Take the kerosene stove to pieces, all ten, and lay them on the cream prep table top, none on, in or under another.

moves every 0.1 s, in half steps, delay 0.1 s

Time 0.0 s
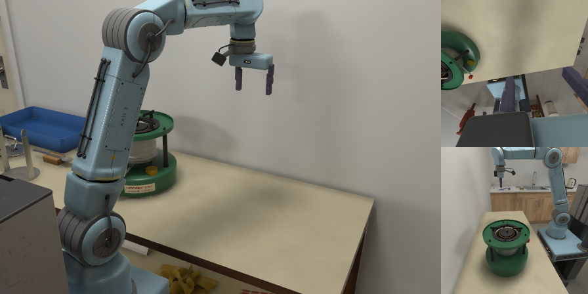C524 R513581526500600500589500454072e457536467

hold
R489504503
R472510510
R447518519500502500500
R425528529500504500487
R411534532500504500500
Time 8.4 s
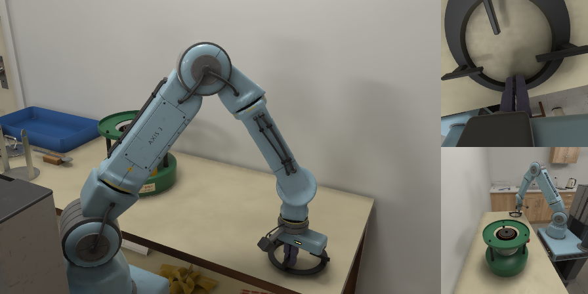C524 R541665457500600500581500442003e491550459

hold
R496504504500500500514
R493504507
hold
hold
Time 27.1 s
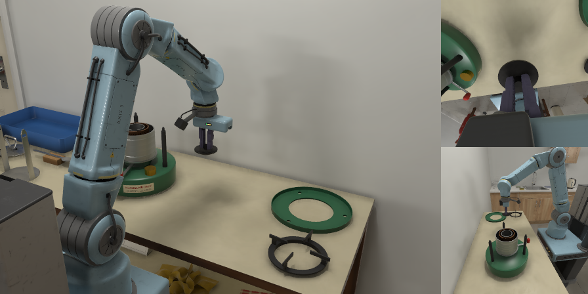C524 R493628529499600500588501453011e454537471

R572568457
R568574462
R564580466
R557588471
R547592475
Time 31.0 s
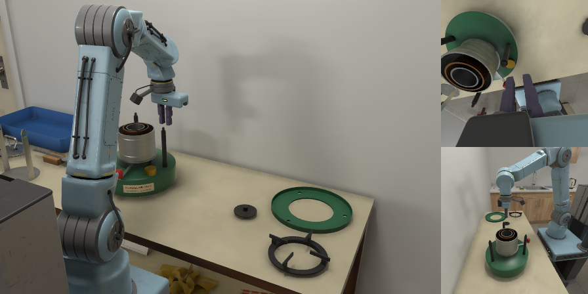C524 R456613550500600500586500448013e441536474

R412496555
R427498544
R448500531
R471500517
R486502506
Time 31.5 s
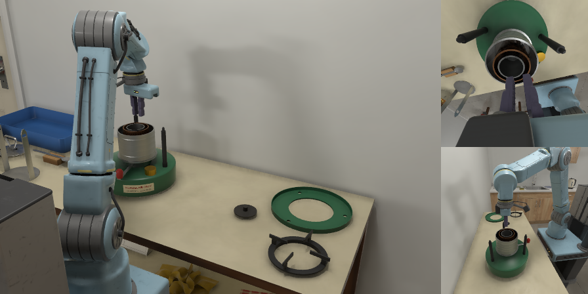C524 R436612563501600500585500447013e436540484

R496502502
hold
hold
hold
R500514500
R497530500
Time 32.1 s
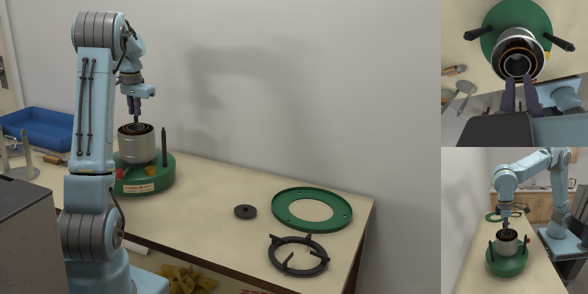C524 R434612564500600500585500447013e435540485

R497546500
R499552499
R500546500
R499532501500500500510
R496520502
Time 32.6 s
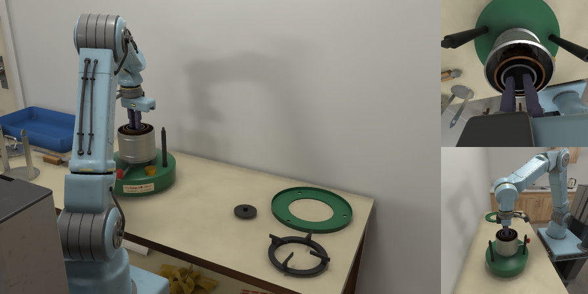C524 R433624564500600500585500447013e436542489

R494512503500500500518
R493506505
R494504503
hold
hold
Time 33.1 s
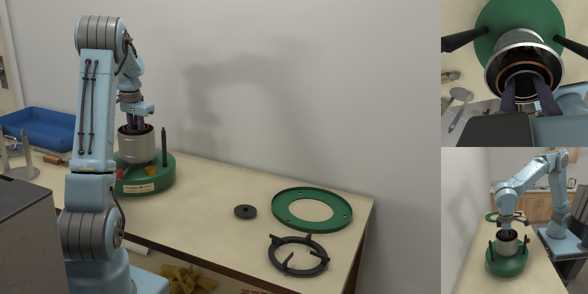C524 R432626565501600500585499447029e435543490

hold
R499488501
R499468501
R501444499
R501428499
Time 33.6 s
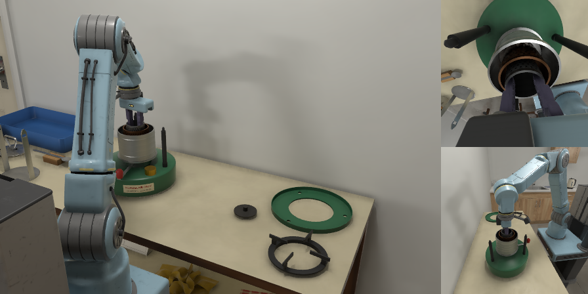C524 R432621565500600500585500447029e435542489

R499422499
R499424499
R500442500
R500464500
R499484501
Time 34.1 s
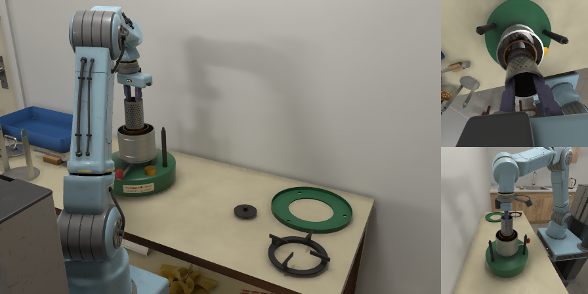C524 R432603564500600500585500447029e435539484

hold
R500500500
hold
hold
R487492488
R468482473
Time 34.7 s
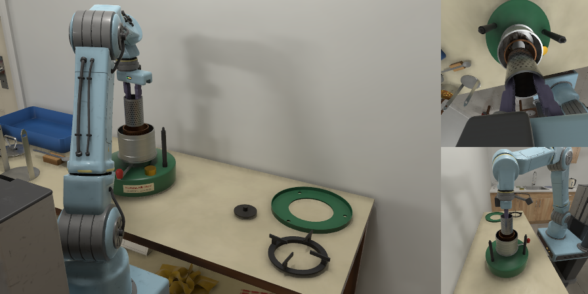C524 R432602564500600500585500447029e434539484

R447470454
R434466442
R425472431
R422486429
R426512430
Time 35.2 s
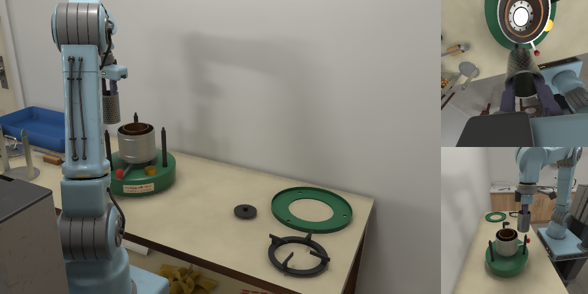C524 R413595548500600501585500447029e429534468

R432538432
R442564445
R457584461
R468598473
R475600480
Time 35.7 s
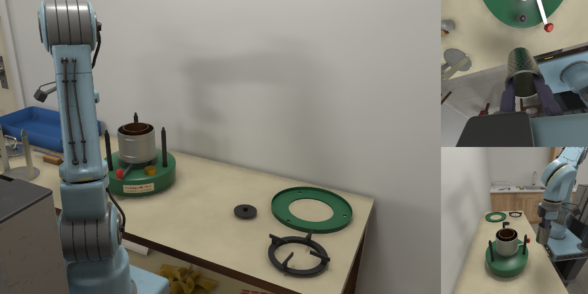C524 R400611535500600500585500447029e427532463

R484602485
R491602489
R493604493
R493598496
R497584497
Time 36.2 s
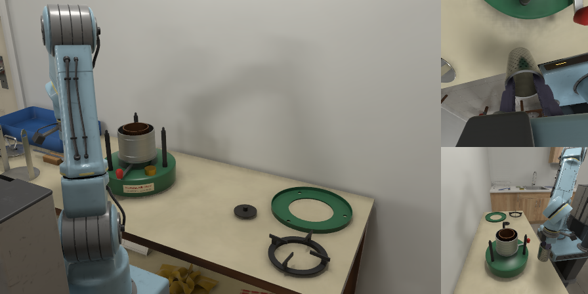C524 R396639532500600500585500447029e424536473

R499562499
R500536500
R500516500
R500504500
hold
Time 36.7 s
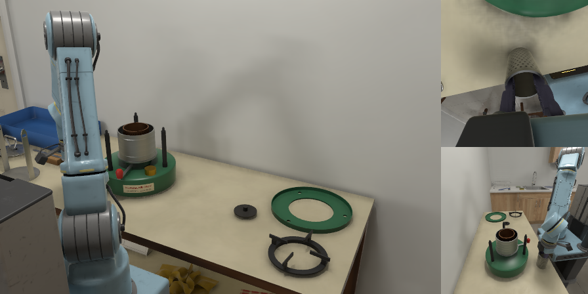C524 R395651531500600500585500447029e421540483

hold
R506500497500500500490
R510498492500500500490
R508498494500500500490
R503498497500500500494
R500500500
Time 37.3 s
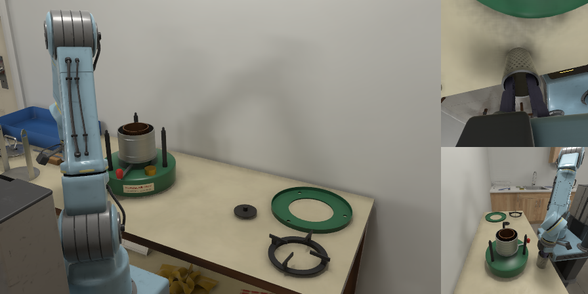C524 R397651531500600500585500447016e422539482

hold
hold
hold
R500482500
R501462501
R507434504
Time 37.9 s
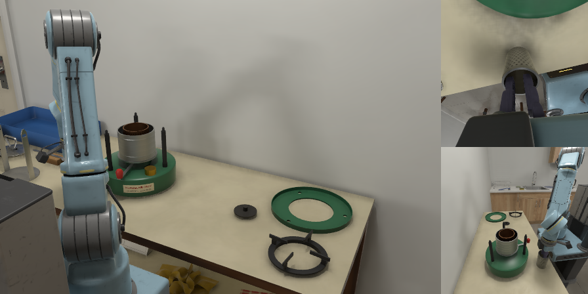C524 R397647531500600500585500447014e422538479

R513414509500502500505
R518406516
R521408525500502500513
R533416535
R543424545499502501509
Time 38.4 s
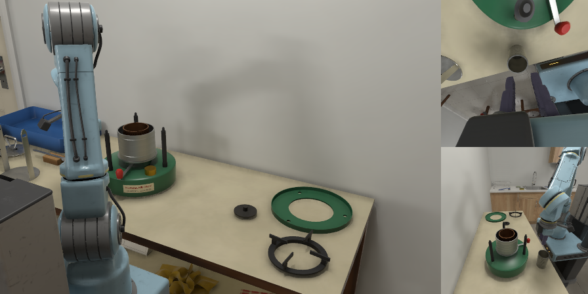C524 R402623536500600501584500446027e427534468

R554442557
R560458565500502500504
R563476571
R564488572500502500500
R564498572500502500500
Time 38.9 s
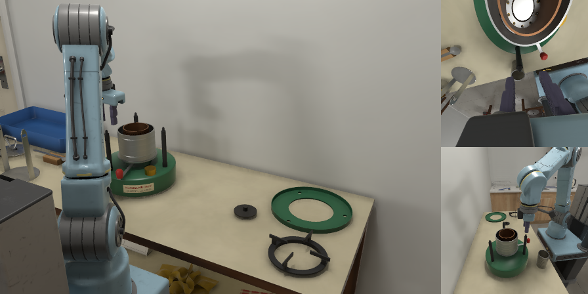C524 R418612553500600500583500445038e431536477

R564502569
R552504556
R536504535
R521502516
R510500507
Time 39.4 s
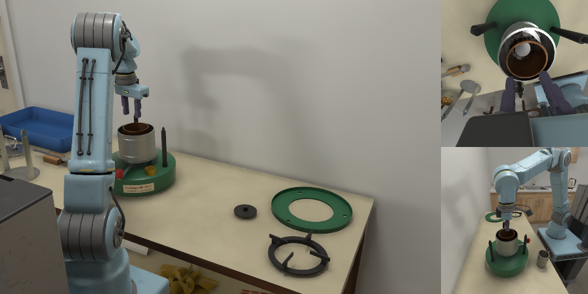C524 R430613566500600500583500444038e434541486

hold
R500500500
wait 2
R501512499
R503528497
R501542499
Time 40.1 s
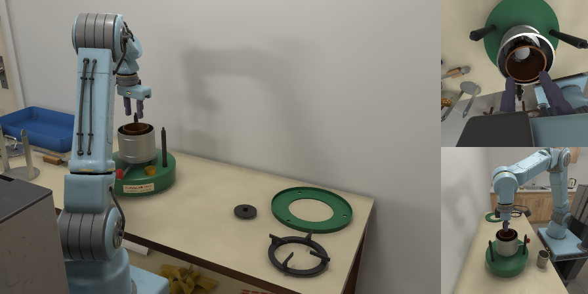C524 R431616566500600500583500444038e435541487

R499548499
R499542499
R499532499500500500510
R497520503
R496514504500500500518
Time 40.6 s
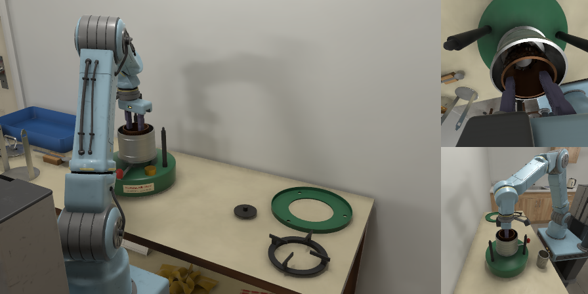C524 R431625565500600500583500444041e435543490

R493506505
R494504503
hold
hold
R499490501
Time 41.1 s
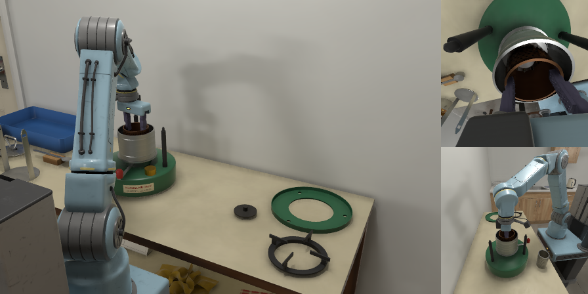C524 R430626566501600500583499444052e434544491

R499472501
R497448500
R497432500
R500426497
R503428497
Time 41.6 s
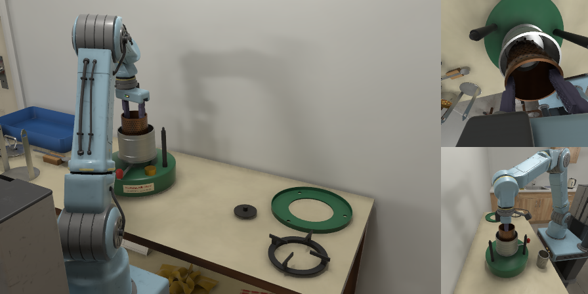C524 R429612566500600500583500444052e434541487

R501444499
R500468500
R500484500
R500494500
hold
